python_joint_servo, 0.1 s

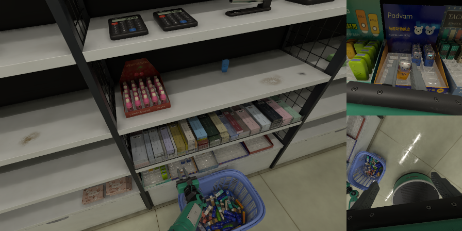R joints 91 9 -72 79 -93 107 -111, 613 29 850, 0 0 -100, 0 -100 0, 110. L joints -7 46 -28 63 -64 -52 -47, 440 711 341, 66 72 -19, 71 -69 -14, 24. Torso joints 379. Camera 29 471 1234, 61 39 -69, 48 -88 -7
right.servo_j([1.582, 0.163, -1.264, 1.381, -1.621, 1.876, -1.930])
right.gripper.move(0.110)
left.servo_j([-0.129, 0.808, -0.497, 1.103, -1.111, -0.902, -0.825])
left.gripper.move(0.024)
torso.move(0.379)

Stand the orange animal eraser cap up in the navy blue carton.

left.servo_j([-0.118, 0.794, -0.505, 1.079, -1.127, -0.900, -0.811])
left.gripper.move(0.019)
